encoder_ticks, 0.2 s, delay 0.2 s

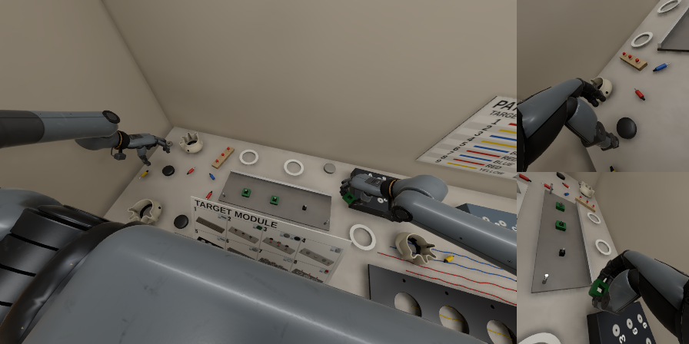R joints 31 84 -64 124 66 -27 0, 469 -222 113, 0 0 -100, 61 79 0, 28, tips 17 23 123, 25 68 125, 6 68 124, -14 43 56. L joints 3 104 -42 94 147 -23 -60, 422 563 117, -1 0 -100, -95 32 1, 73, tips 17 -2 124, 28 -91 125, 6 -91 125, -13 -40 66. Torso joints 754. Base. Head 17 57. Camera 117 21 695, 52 16 -84, 29 -96 0
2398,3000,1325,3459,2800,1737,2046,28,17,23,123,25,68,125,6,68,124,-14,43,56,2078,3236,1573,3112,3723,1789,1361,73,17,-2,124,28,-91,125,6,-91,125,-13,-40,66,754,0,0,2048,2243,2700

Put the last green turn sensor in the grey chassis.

2483,2943,1265,3472,2908,1692,1865,14,19,43,118,24,57,122,6,59,121,-13,43,56,2077,3242,1575,3115,3729,1787,1360,72,17,-3,124,28,-91,125,6,-91,125,-13,-41,66,750,0,0,2048,2243,2700
